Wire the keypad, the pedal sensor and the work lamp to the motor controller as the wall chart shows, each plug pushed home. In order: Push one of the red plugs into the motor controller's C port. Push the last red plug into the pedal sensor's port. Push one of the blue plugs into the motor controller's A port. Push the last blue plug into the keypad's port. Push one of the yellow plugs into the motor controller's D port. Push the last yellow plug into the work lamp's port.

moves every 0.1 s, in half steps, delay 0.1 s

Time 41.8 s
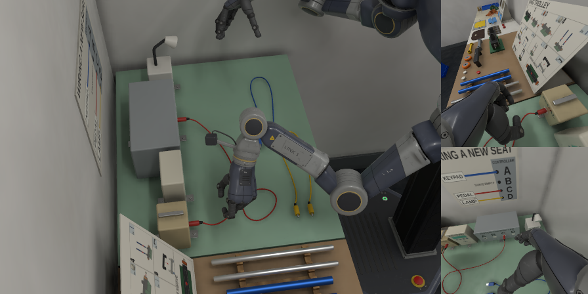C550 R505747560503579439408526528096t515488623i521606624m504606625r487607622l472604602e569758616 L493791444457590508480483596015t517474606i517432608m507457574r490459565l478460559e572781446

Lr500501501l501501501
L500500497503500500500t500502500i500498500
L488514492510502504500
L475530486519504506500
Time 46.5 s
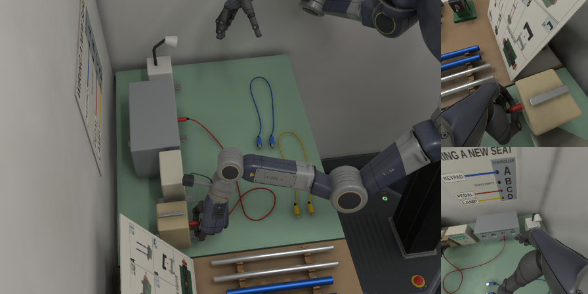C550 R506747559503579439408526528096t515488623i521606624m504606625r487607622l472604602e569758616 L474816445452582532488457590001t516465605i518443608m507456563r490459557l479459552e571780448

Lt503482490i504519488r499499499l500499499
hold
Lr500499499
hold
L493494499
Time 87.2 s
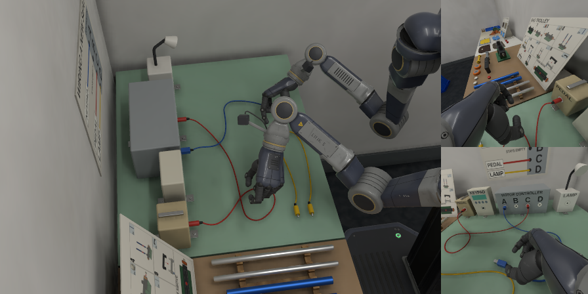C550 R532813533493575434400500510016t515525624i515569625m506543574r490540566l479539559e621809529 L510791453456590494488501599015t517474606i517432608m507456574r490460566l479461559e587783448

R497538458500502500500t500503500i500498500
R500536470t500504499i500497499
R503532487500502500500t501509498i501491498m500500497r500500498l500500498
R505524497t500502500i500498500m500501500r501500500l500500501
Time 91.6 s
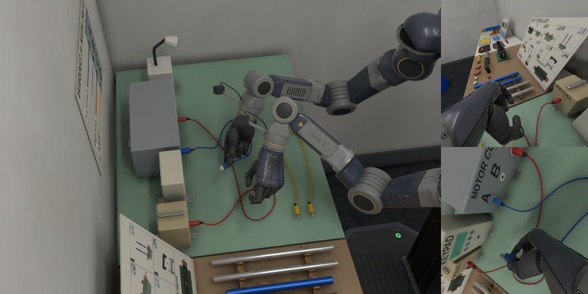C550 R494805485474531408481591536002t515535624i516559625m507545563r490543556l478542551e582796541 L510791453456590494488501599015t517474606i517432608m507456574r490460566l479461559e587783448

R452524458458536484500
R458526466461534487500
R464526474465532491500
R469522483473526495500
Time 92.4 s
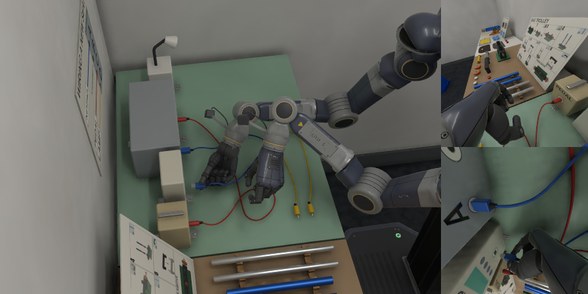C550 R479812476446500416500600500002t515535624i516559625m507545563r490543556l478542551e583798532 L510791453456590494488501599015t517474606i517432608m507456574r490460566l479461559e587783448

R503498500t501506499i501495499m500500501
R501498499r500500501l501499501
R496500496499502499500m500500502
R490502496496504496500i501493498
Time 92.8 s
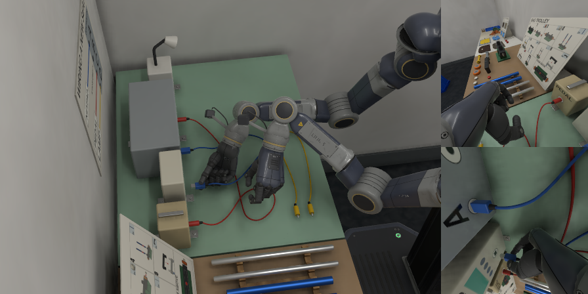C550 R479813476445500416501600499002t515535625i516560626m507545564r490542557l479541552e582798532 L510791453456590494488501599015t517474606i517432608m507456574r490460566l479461559e587783448

R489502498494504495500
R489502498494504495500
R494502498
hold
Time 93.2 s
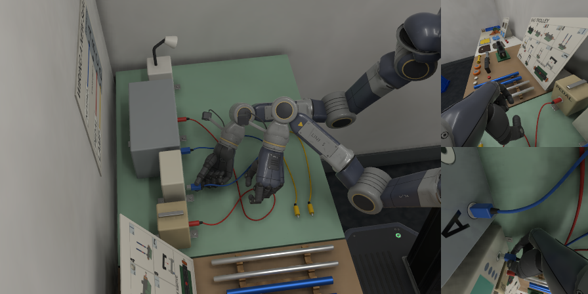C550 R476813476443499418504600496002t515535625i516560626m507545565r490542557l479541552e580797532 L510791453456590494488501599015t517474606i517432608m507456574r490460566l479461559e587783448

hold
R499498499497498495500
R496498499494496492500
R493496499494496495500
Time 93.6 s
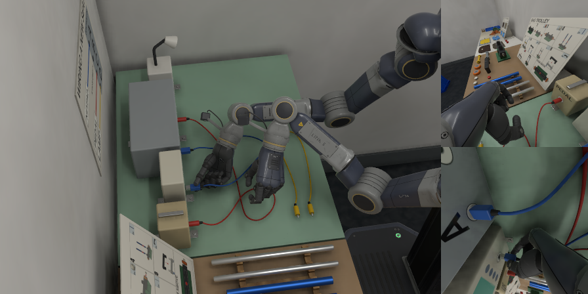C550 R475813476444498417507600493002t515535625i516560626m507545565r490542557l479541552e579796532 L510791453456590494488501599015t517474606i517432608m507456574r490460566l479461559e587783448

R496498499
R496498499
R497498497
R494496498t502508498i501492498r500500501
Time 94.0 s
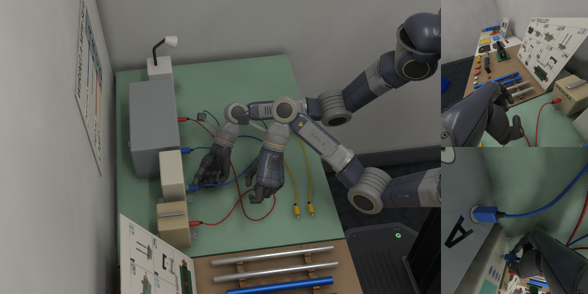C550 R474813475445498417508599492002t514535625i516560626m507545565r490542557l479541552e577795532 L510791453456590494488501599015t517474606i517432608m507456574r490460566l479461559e587783448

R494498498t502509497i501490497r499500500
Rt502510497i501489497m500500499r500500499
Rt503512496i502487496m500500498l500501499
Rt503513496i502486496r500501499
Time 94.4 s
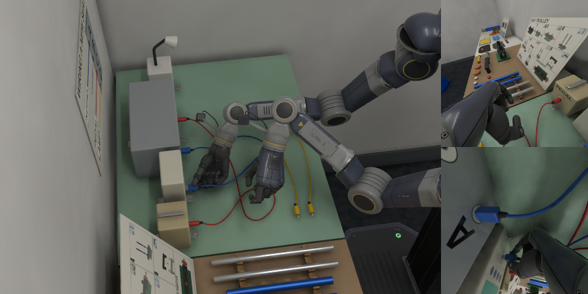C550 R474813475445498417509599492001t513536624i516560626m507545564r490542557l479541552e576795531 L510791453456590494488501599015t517474606i517432608m507456574r490460566l479461559e587783448

Rt503515495i502485494r500501499
Rt504517494i503482493
R499494499t505524490i505475489
R497492497t505525490i505475489
R496492499i505474489
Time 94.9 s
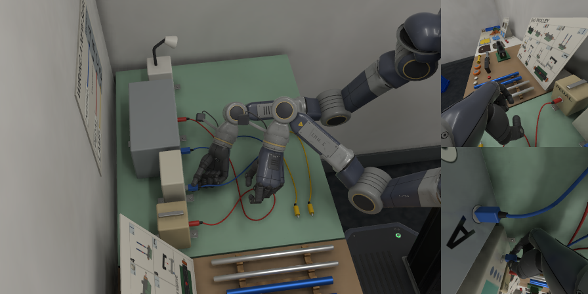C550 R474813475445498417509599492001t513536624i516559625m507545563r490543556l478542551e576795531 L510791453456590494488501599015t517474606i517432608m507456574r490460566l479461559e587783448

R494494498t505525490
R493492496
R491492498
R489492498
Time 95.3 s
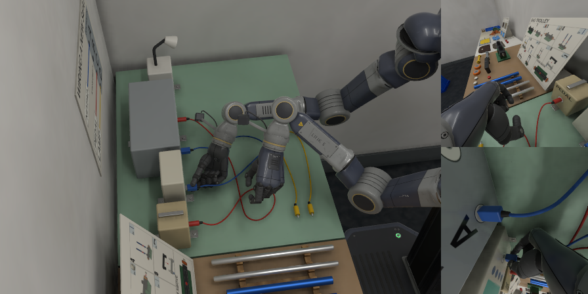C550 R473813475445499416509599492000t513537624i515560626m507545563r490543556l478542551e575794531 L510791453456590494488501599015t517474606i517432608m507456574r490460566l479461559e587783448

R487492497
R486492495500502503500
R486490495
R483490495
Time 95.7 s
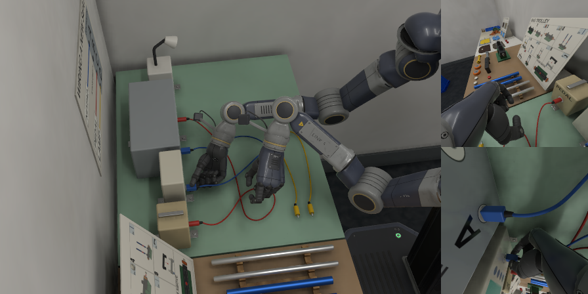C550 R472813475445499416509599492000t511537624i515560626m507545563r490543556l478542551e574793531 L510791453456590494488501599015t517474606i517432608m507456574r490460566l479461559e587783448

R483492495
hold
R488492495
hold
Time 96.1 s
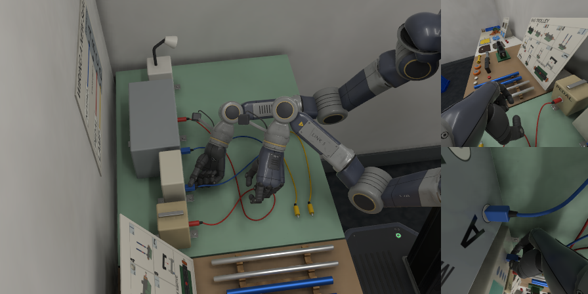C550 R471813475445499416509599493000t511538624i515560626m507545563r490543556l478542551e573792531 L510791453456590494488501599015t517474606i517432608m507456574r490460566l479461559e587783448

hold
R494492498
R500492497
R503492497t506516494i504481492m500500502r500499501l500499501
R503492497t504501499i501496498m500499504r500498506l501499502
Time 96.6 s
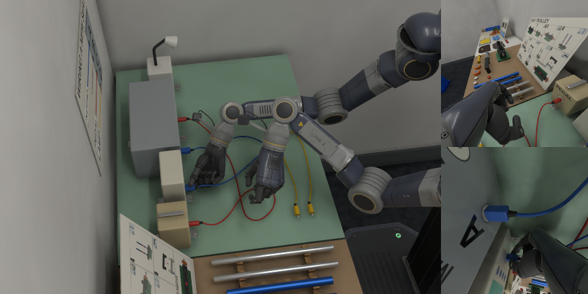C550 R471813475445499417509599492000t512538624i515560626m507545563r490543556l478542551e574793531 L510791453456590494488501599015t517474606i517432608m507456574r490460566l479461559e587783448

Rt503490500i500507499m500499509r500499506l501498507
R502492504t502488501i498508500m500499506r500499504
R505492528t502487501i499508500r500500502l500499505e502498515
R513492552t500494501i499504500m500500502r500500502l500499502e510500525
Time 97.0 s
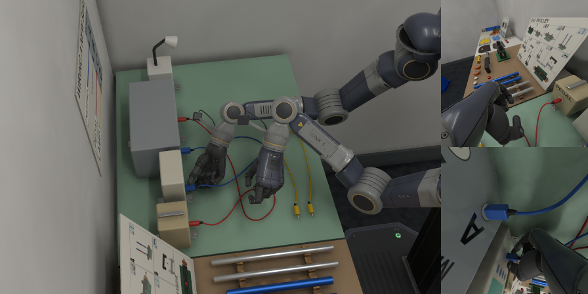C550 R471812476445498417508599492012t515528624i515567625m507543571r490541562l479540557e575793532 L510791452456590494488501599015t517474606i517432608m507456574r490460566l479461559e587783448

R532470555t500499500i500501500r500500502e523510526
R548442542i500499500m499500502r500500502l500500501
R557428529m499500502l500500501
R559428520r500499501
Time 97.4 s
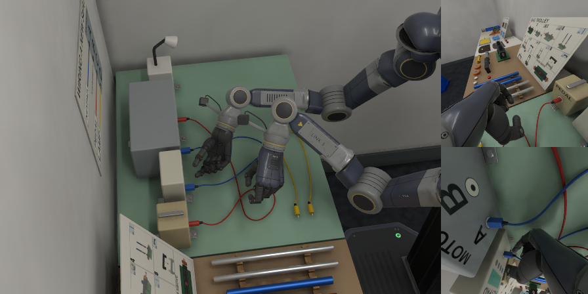C550 R479803487444498417508599492016t515525624i515569625m506543572r490541564l479539559e581796537 L510791453456590494488501599015t517474606i517432608m507456574r490460566l479461559e587783448

R549440517i500499500r500499501
R536454511
R520474504r500500501
hold
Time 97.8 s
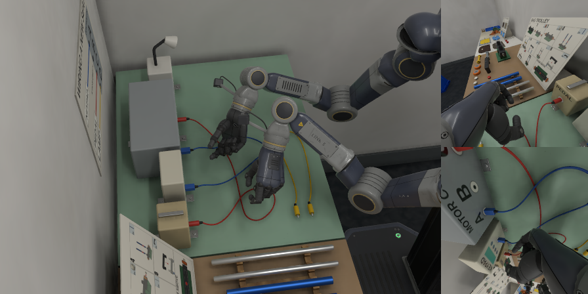C550 R487792491444498417508599492015t515525624i515569626m506543573r490540565l479539560e584798539 L510791453456590494488501599015t517474606i517432608m507456574r490460566l479461559e587783448

hold
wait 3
Rt500499500i500501500
Rt500491502i499510502
Rt500478502i499524501
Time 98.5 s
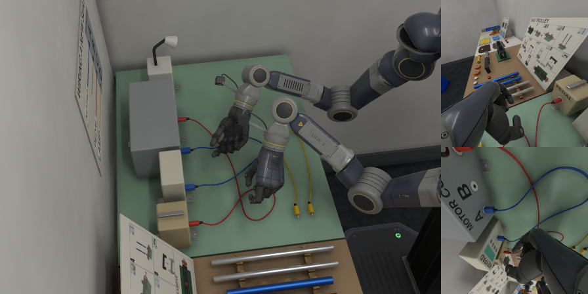C550 R488791491444498417508599492016t515525625i515569626m506543574r490540566l479539560e584798539 L510791453456590494488501599015t517474606i517432608m507456574r490460566l479461559e587783448

Rt500468499i500529499
Rt500471497i501527497
hold
Ri500507498
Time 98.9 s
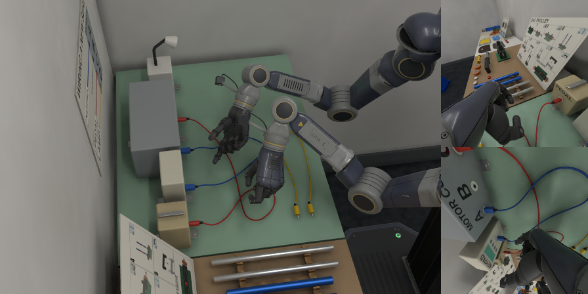C550 R488791491444498417508599492060t515496625i515599626m506543574r490540566l479539560e584798539 L510791453456590494488501599015t517474606i517432608m507456574r490460566l479461559e587783448

hold
hold
hold
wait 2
B500497500
